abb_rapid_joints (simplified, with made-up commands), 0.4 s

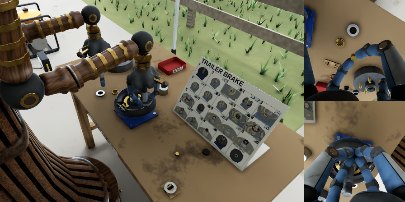R joints 22 -13 -27 108 -6 -96 -146, 443 -169 129, 0 0 -100, -87 50 0, 11, tips 0 -13 179, 16 0 179, 0 17 180, -14 0 178. L joints -2 -17 -10 114 -3 -97 -9, 393 149 139, 0 0 -100, -94 35 0, 12, tips 0 16 163, 130 0 169, 0 -16 163, -133 0 168. Torso joints 674. Base. Camera 22 -794 797, 45 60 -66, 81 -59 0
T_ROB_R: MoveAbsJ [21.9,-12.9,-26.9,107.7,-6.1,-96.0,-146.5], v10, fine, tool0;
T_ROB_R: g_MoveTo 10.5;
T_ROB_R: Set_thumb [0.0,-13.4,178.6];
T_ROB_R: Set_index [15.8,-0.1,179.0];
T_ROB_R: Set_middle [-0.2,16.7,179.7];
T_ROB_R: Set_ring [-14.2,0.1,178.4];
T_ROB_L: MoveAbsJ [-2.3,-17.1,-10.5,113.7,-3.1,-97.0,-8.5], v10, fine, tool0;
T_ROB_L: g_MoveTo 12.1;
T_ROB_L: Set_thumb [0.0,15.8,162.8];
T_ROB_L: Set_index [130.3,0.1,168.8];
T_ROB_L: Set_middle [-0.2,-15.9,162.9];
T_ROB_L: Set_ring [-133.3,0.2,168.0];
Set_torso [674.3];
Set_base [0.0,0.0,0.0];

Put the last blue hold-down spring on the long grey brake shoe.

T_ROB_R: MoveAbsJ [21.9,-13.0,-26.9,107.5,-6.1,-95.7,-146.4], v10, fine, tool0;
T_ROB_R: g_MoveTo 0.0;
T_ROB_R: Set_thumb [0.0,-12.0,178.0];
T_ROB_R: Set_index [13.1,-0.1,177.8];
T_ROB_R: Set_middle [-0.2,14.0,178.6];
T_ROB_R: Set_ring [-12.3,0.0,177.5];
T_ROB_L: g_MoveTo 0.0;
T_ROB_L: Set_thumb [0.0,14.2,161.5];
T_ROB_L: Set_index [129.8,0.1,169.2];
T_ROB_L: Set_middle [-0.2,-13.1,161.3];
T_ROB_L: Set_ring [-136.8,0.2,165.0];
Set_base [0.0,-0.1,0.0];
